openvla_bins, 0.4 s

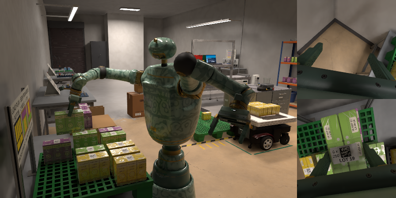R -489 85 1360, -32 95 8, -39 -21 90, 75. L 295 141 849, -51 76 -40, -73 -15 66, 110. Base. Camera 838, 0 -98 -22

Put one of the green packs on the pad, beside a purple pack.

141 97 199 128 128 128 145 128 128 128 128 128 128 255 128 128 128
